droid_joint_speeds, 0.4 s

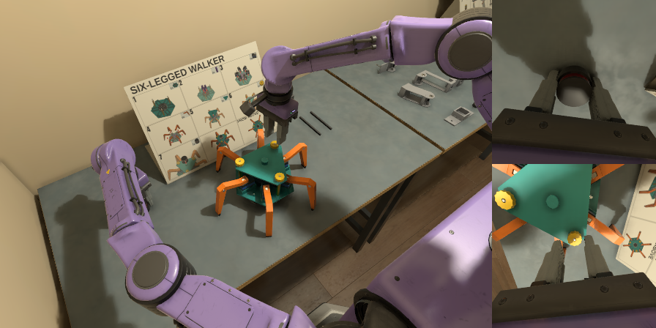R joints 136 -11 26 73 10 -77 132, 552 -21 166, -2 0 -100, 98 20 -2, 32. L joints 77 34 102 42 -68 -103 -122, 655 365 15, -1 0 -100, 30 -95 0, 47. Torso joints 692. Base. Camera 100 361 745, 54 -34 -77, -55 -83 -2

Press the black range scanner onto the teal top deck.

[0.23, 0.41, 0.10, 0.64, -0.42, 0.29, -0.92, 0.66, 0.20, 0.12, 0.11, 0.30, 0.20, -0.45, 0.35, 0.62, 0.002, 0.000, 0.000, 0.000]
